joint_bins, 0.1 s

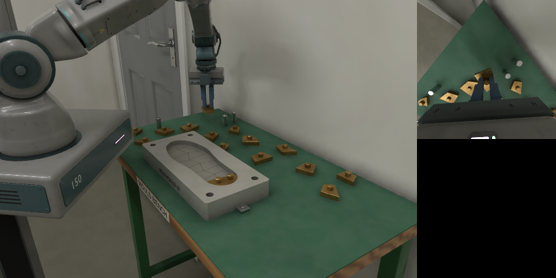R joints -38 63 46 83 -50 55 6, 307 545 859, 0 1 -100, 100 4 0, 12. Torso joints 559. Base. Camera 531 -580 1231, -18 90 -40, 98 18 -4

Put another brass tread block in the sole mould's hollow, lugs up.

135 117 125 142 133 121 154 0 128 128 128 128
